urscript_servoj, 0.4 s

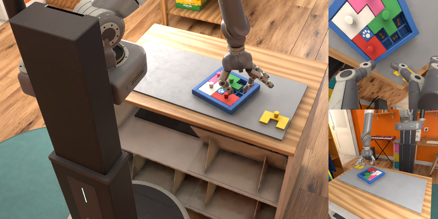R joints 29 59 -1 103 -27 19 44, 498 -312 106, -2 -11 -99, 55 -83 8, 38, tips 0 -31 175, 30 122 159, 0 30 178, -30 122 159. Torso joints 918. Camera -698 -673 1170, 63 37 -69, 46 -89 -6
servoj([0.5007, 1.0360, -0.0214, 1.7952, -0.4770, 0.3292, 0.7678])
rq_move(192)
set_thumb([0.000, -0.031, 0.175])
set_index([0.030, 0.122, 0.159])
set_middle([0.000, 0.030, 0.178])
set_ring([-0.030, 0.122, 0.159])
set_torso([0.918])

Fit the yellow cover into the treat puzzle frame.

servoj([0.7922, 1.0905, 0.1254, 1.6339, -0.5973, 0.4316, 0.4703])
rq_move(191)
set_thumb([0.000, -0.032, 0.175])
set_index([0.030, 0.125, 0.157])
set_ring([-0.030, 0.124, 0.158])
set_torso([0.919])
